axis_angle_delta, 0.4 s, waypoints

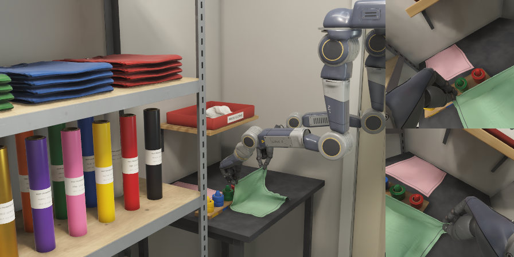R 490 -68 874, 0 21 -98, 100 0 0, 0, tips 18 40 124, 24 51 126, 7 46 125, -10 43 56, -22 42 51. L 490 159 875, 0 -21 -98, -100 0 0, 0, tips 16 -43 125, 25 -50 126, 3 -45 124, -10 -43 56, -22 -42 51. Base. Camera -461 1659 1490, 59 -77 -22, -80 -61 -2

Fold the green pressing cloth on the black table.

right position: 0.0 -0.1 0.0; rotation: -0.11 -0.59 -0.80 0.1; thumb: -0.1 1.7 -0.7; index: -0.3 -1.0 -0.4; middle: -0.3 -0.8 -0.5; ring: 0.0 0.0 0.0; little: 0.0 0.0 0.0
left position: 0.0 0.1 0.0; rotation: 0.41 -0.89 0.19 0.1; gripper: 0.0; thumb: 0.1 -2.0 -0.8; index: -0.4 1.0 -0.4; middle: 0.2 0.6 -0.3; ring: 0.0 0.0 0.0; little: 0.1 0.2 0.2
base: 0.0 0.0 0.0
